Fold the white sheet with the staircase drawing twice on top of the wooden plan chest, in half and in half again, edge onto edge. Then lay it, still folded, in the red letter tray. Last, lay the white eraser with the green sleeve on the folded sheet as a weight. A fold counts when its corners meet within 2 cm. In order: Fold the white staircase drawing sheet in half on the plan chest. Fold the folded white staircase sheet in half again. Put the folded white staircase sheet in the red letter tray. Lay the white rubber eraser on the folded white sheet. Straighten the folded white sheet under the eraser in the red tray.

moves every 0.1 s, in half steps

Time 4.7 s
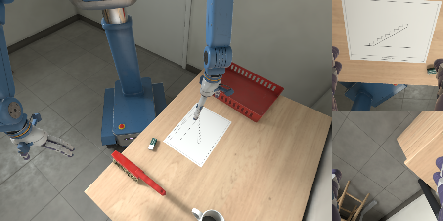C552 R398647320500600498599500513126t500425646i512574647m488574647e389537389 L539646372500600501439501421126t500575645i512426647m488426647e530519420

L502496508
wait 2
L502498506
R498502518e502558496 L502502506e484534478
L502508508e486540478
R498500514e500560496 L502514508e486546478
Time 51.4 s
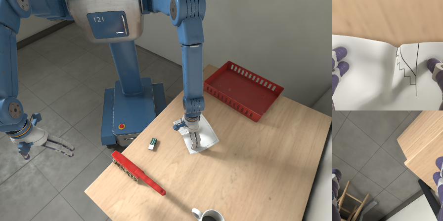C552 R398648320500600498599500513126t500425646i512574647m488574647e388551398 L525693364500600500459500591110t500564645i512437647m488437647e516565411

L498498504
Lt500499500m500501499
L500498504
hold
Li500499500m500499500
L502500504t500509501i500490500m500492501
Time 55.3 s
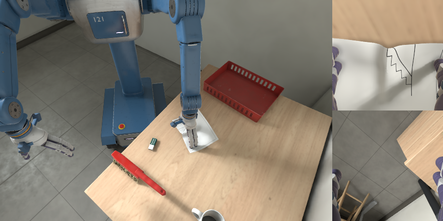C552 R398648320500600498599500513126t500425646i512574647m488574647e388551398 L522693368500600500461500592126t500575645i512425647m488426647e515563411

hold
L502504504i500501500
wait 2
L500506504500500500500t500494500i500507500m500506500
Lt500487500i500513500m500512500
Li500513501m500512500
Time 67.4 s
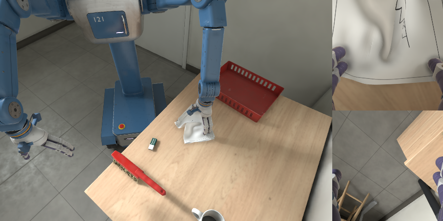C552 R398648320500600498599500513126t500425646i512574647m488574647e388551398 L539688380498600503458497591115t500567646i512435647m488434647e534558423

L502522508496498496500
L502518510496498498500
L502514510
L502510508
L502506506
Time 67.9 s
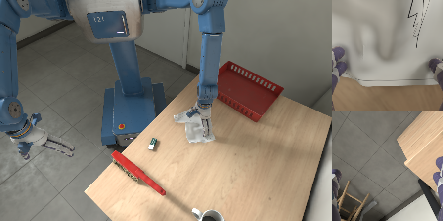C552 R398648320500600498599500513126t500425646i512574647m488574647e388551398 L539693380499600501458499591116t500567645i512434646m488434646e534562422

L502504506
L502502508
hold
Lt500500501i500500501
hold
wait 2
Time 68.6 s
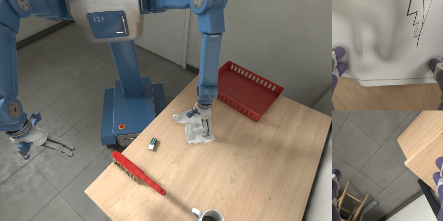C552 R398647320500600498599500513126t500425646i512574647m488574647e388551398 L539693380499600500458500591115t500567646i512434647m488434646e534562421

L500500508t500494500i500505500m500507500
L500500506t500489500i500511500m500513501
L500500506500500498500t500489500i500511500m500512500
Lt500491500i500511500m500506500
Lt500504500i500505500m500506500
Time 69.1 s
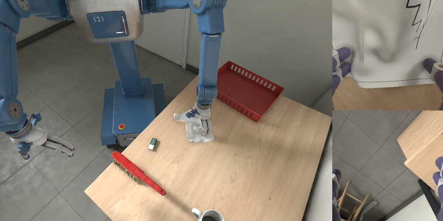C552 R398648320500600498599500513126t500425646i512574647m488574647e388551398 L539693380500600500458500591099t500559646i512443646m488442646e534562421

Li500506500m500506500
Lt500498501i500505501m500506501
Lt500488501i500509501m500509501
Lt500481501i500513501m500512501
Lm500512501
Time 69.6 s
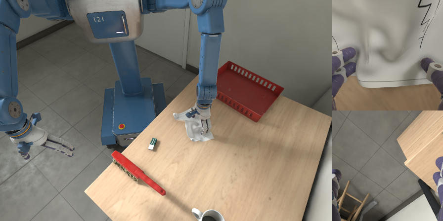C552 R398647320500600498599500513126t500425646i512574647m488574647e388551398 L539693380500600500458500591090t500556646i512449647m488449647e534562421

Lt500486500i500511500m500511500
Li500510500m500509500
Lt500494500i500507500m500506500
hold
hold
L502498506t500498500
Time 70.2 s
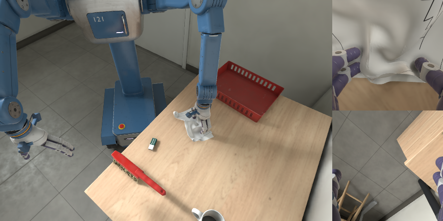C552 R398648320500600498599500513126t500425646i512574647m488574647e388551398 L539693380500600500458500591074t500547646i512455647m488457647e534562421

hold
L502498508t500498499i500505499m500504499
Lt500497499
Li500504500m500504500
Lt500496500i500504500m500504500
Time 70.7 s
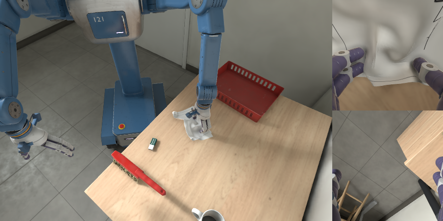C552 R398648320500600498599500513126t500425646i512574647m488574647e388551398 L539693380500600500458500591066t500544645i512461646m488461646e534562421

Lt500498501i500502501m500502501
Lt500508503i500491503m500491503
Lt500524502i500476503m500476503
Lt500530499i500471500m500471500
Li500474497m500474497
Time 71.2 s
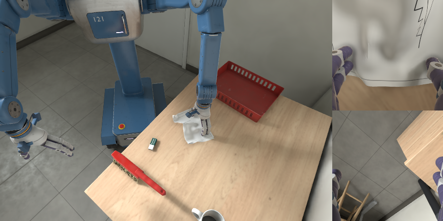C552 R398647320500600498599500513126t500425646i512574647m488574647e388551398 L539693380500600500458500591105t500565648i512443650m488442650e534561421

Lt500516495i500476494m500482496
Lt500510495i500482494m500491498
Li500493498m500497500
Lt500499500i500503501
Lt500495502i500506502
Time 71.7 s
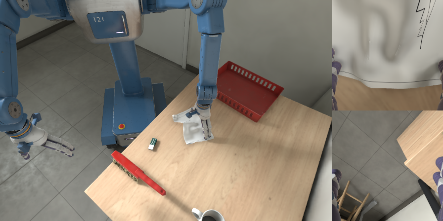C552 R398647320500600498599500513126t500425646i512574647m488574647e388551398 L539693380500600500458500591126t500579643i512422645m488425647e534562421

Lt500495503i500505502m500501500
hold
hold
hold
L502492510
L504486510
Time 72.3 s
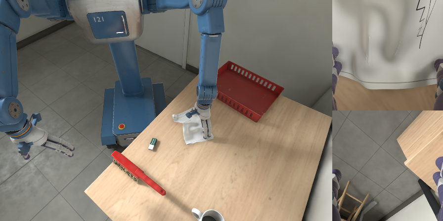C552 R398648320500600498599500513126t500425646i512574647m488574647e388551398 L539693380500600500458500591126t500576646i512426646m488426647e534561421

L504478510
L502468510
L500458508
L498452506
L492448504
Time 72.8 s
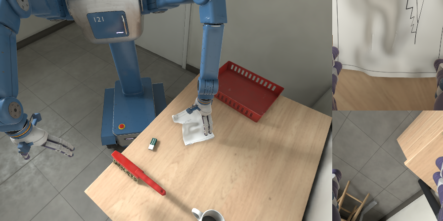C552 R398648320500600498599500513126t500425646i512574647m488574647e388551398 L539684380500600500458500591126t500575646i512426646m488426647e535555426

L488448502
L482450498
L478454494
L472464492
L470474492
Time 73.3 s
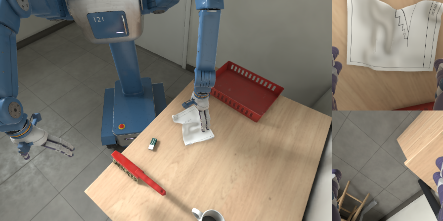C552 R398648320500600498599500513126t500425646i512574647m488574647e388551398 L533673377500600500458500591126t500575646i512426646m488426647e530546428

L480484496
hold
hold
hold
hold
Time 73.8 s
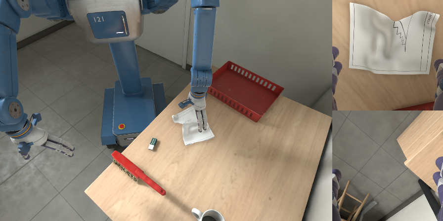C552 R398648320500600498599500513126t500425646i512574647m488574647e388551398 L530671376500600500458500591126t500575646i512426646m488426647e527545427

L496498502506514498500t500494500i500506500m500506500
L490498500512528494500t500488500i500512500m500512500
L486500500516534492500i500512500m500511500
L486500498516534492500t500491499i500511499m500511499
L486500500516534494500t500493500i500511500m500511500
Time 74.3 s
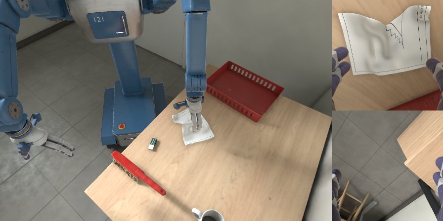C552 R398648320500600498599500513126t500425646i512574647m488574647e388551398 L527671375506599510480491598106t500563646i512440647m488440647e518546421

L488498500516532494500t500494500i500512500m500511500
L488498500516532494500t500494500i500512500m500512500
L486500498516534494500t500493500i500512500m500512500
L486500498516534494500t500492500i500512500m500512500
L486500498516532494500t500492500i500512500m500512500
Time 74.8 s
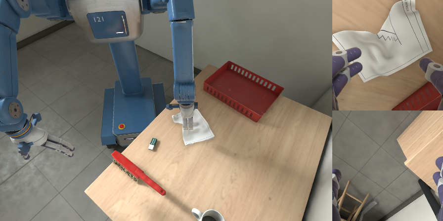C552 R398648320500600498599500513126t500425646i512574647m488574647e388551398 L524672374515597521507478597080t500554646i512456647m488456647e507550415

L486500500516534492500t500491500i500512500m500512500
L486500500514534492500t500491500i500512500m500512500
L484498498514534494500t500491500i500512500m500512500
L484498500516534494500t500489500i500505500m500505500
L486500500516532494500t500488500i500505500m500505500
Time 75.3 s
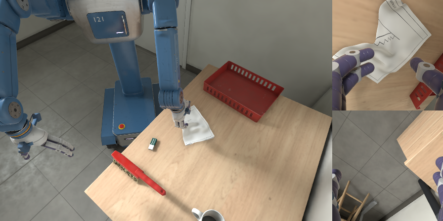C552 R398648320500600498599500513126t500425646i512574647m488574647e388551398 L520672373530591528537462585047t500538646i512474647m488474647e496553411

L486500498516532494500t500488500
L484500498516534494500t500497499m500503499
L484500500516534494500t500489496i500510497m500510497
L484500500516534492500t500495499i500503499m500503499
L484500500516534492500t500487497i500508498m500508498
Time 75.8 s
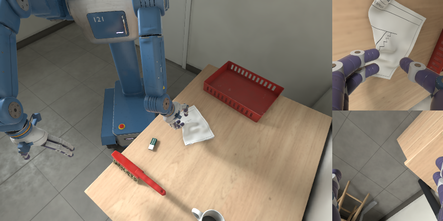C552 R398648320500600498599500513126t500425646i512574647m488574647e388551398 L517672372543585530555449566027t500525644i512481645m488481645e486558409

L484500500516534494500t500500502i500495502m500495502
L486500500516534494500
L488502500514532494500
L488506502516532492500i500498500m500498500
L486516500516524486500
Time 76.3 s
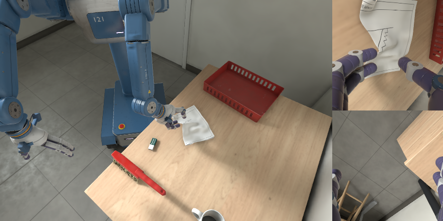C552 R398648320500600498599500513126t500425646i512574647m488574647e388551398 L514673371558577526569436535029t500523646i512477647m488477647e477562408

L486526500516512476500
L492536502514504472500
L496542504512502472500
L504538506506500482500
L508530508502500492500
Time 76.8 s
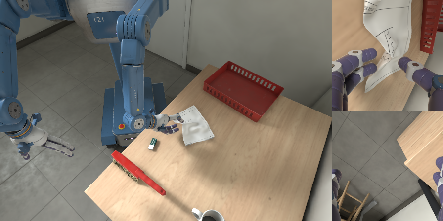C552 R398648320500600498599500513126t500425646i512574647m488574647e388551398 L512682371574559531555419523029t500524646i512477647m488477646e474581405

L508516508
hold
hold
hold
hold
L506504506
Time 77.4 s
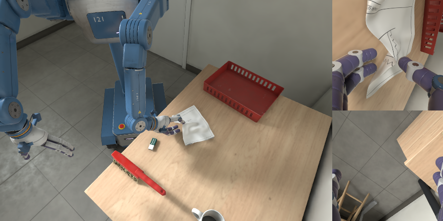C552 R398648320500600498599500513126t500425646i512574647m488574647e388551398 L514685372575559531554419523029t500524646i512477647m488477646e475583404

L514508508
L520508512
L522506514
L522504514
L520500512
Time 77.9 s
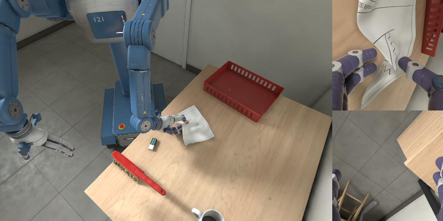C552 R398648320500600498599500513126t500425646i512574647m488574647e388551398 L519687374575559531554419523029t500524646i512477647m488477646e478584404

L518498510
L514498510
L508498506
hold
hold
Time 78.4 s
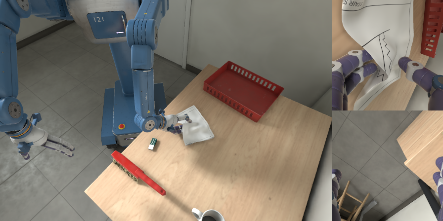C552 R398648320500600498599500513126t500425646i512574647m488574647e388551398 L522687375575559531554419523029t500524646i512477647m488477646e480583403

hold
Lt500494500i500505500m500505500
hold
Lt500494500i500505500
Lt500494500i500505500m500505500
Lt500495500i500505500
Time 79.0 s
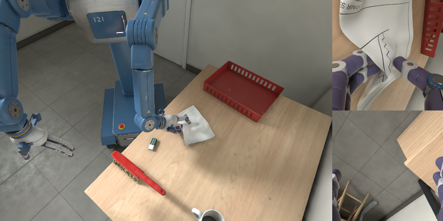C552 R398648320500600498599500513126t500425646i512574647m488574647e388551398 L522687375575559531554419523015t500516646i512484647m488483647e480583403

Lt500494500i500505500m500505500
Lt500494500i500505500m500505500
Lt500494500i500505500m500505500
Lt500494500i500505500m500505500
Lt500493499i500506499m500506499
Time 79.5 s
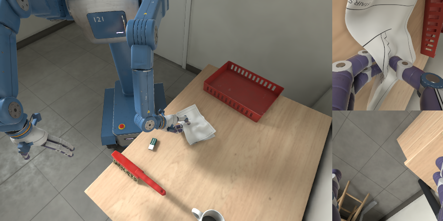C552 R398648320500600498599500513126t500425646i512574647m488574647e388551398 L522687375575559531554419523004t500510647i512489647m488488647e480583403

Lt500492498i500507499m500507499
Lt500496498m500507499
Li500506500
Li500506499m500507499
Lt500497499i500507499m500507499
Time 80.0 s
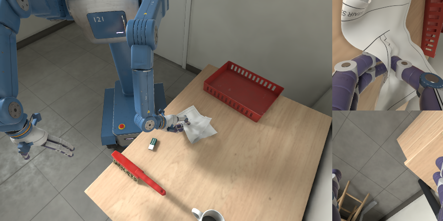C552 R398648320500600498599500513126t500425646i512574647m488574647e388551398 L522687375575559531554419523000t500510647i512494648m488493647e480583403

hold
Lt500491496i500506497m500506497
Lt500479490i500515493m500514493
Lt500470482i500522487m500521488
Lt500468480i500524486m500523487
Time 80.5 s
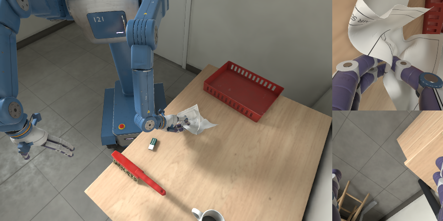C552 R398648320500600498599500513126t500425646i512574647m488574647e388551398 L522687375575559531554419523000t500508646i512496647m488497646e480583403

hold
hold
hold
hold
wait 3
Lt500475485i500518490m500516491
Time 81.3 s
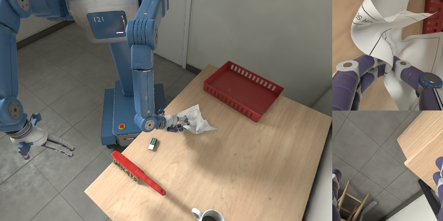C552 R398648320500600498599500513126t500425646i512574647m488574647e388551398 L522687375575559531554419523000t500508646i512496647m488497646e480583403

Lt500492493i500503496m500502496
Lt500508499i500488500m500488500
Lt500513500i500485500m500485501
Lt500514501i500484501m500484502
Lt500508501i500492501m500492501
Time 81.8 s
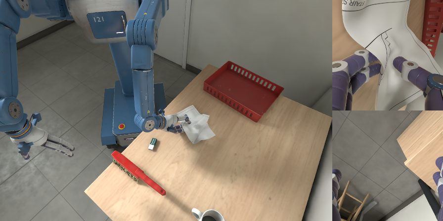C552 R398648320500600498599500513126t500425646i512574647m488574647e388551398 L522687375575559531554419523018t500518645i512483646m488483646e480583403

Lt500502500
Li500501500
Lt500499500i500501500m500501500
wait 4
Lt500496500i500504500m500504500
Lt500495500i500505500m500505500
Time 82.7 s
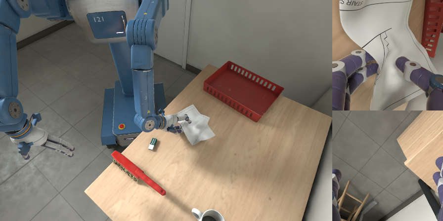C552 R398648320500600498599500513126t500425646i512574647m488574647e388551398 L522687375575559531554419523020t500519646i512482647m488482647e480583403

Lt500495500i500505500m500505500
Lt500495500i500506500m500505500
Lt500495500i500505500m500505500
Lt500495500i500506500m500505500
Lt500495500i500506500m500506500
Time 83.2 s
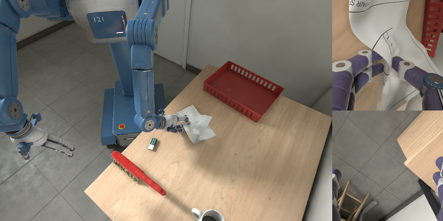C552 R398648320500600498599500513126t500425646i512574647m488574647e388551398 L522687375575559531554419523004t500511646i512490647m488489647e480583403

Lt500495500i500506500m500506500
Lt500495500i500506500m500506500
Lt500495500i500506500m500506500
Lt500493499i500506499m500506499
Lt500495498i500505498m500504498
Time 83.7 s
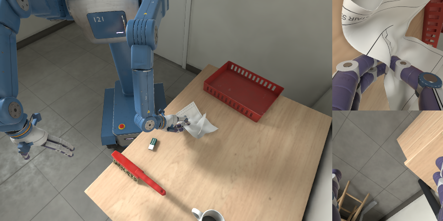C552 R398648320500600498599500513126t500425646i512574647m488574647e388551398 L522687375575559531554419523000t500508647i512495648m488495648e480583403

Lt500494497i500506497m500506497
hold
hold
L506474506494500510500t500493498
L512448510490500522500
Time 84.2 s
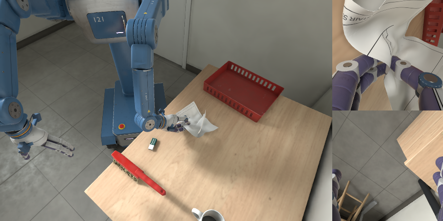C552 R398648320500600498599500513126t500425646i512574647m488574647e388551398 L523686375573561530556421524000t500508647i512495648m488495648e480580404

L516430510486500530500
L518430512487500532500
L520434512487498534500
L518446512487498534500
L520450512485496534500
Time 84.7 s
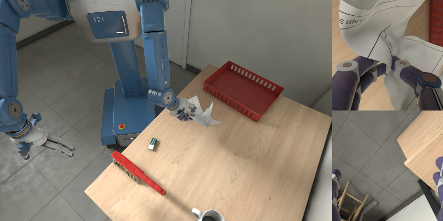C552 R398648320500600498599500513126t500425646i512574647m488574647e388552398 L527670377552583521576444533000t500508647i512494648m488495648e491551412

L520450512485496534500
L520450510485496534500
L522456510487496534500
L522466504485494532500
L518478498484490530500
